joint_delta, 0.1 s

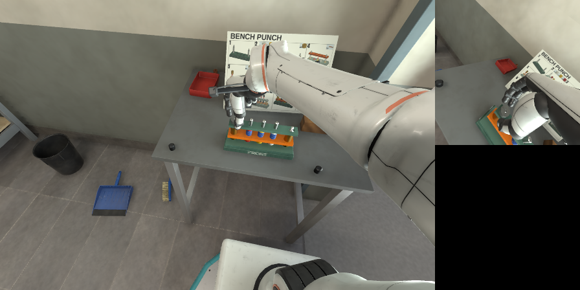R joints -22 -13 121 -12 40 -8, 513 208 130, 1 0 -100, 93 36 1, 42, tips 21 35 177, 34 97 178, 9 98 178, -14 57 93, -30 55 85. Torso joints 376. Base. Camera 15 171 597, 62 12 -78, 19 -98 0

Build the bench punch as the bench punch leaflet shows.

R500495489496519493501t499500500i500500500m500500500r500500500l500500500 B500500500
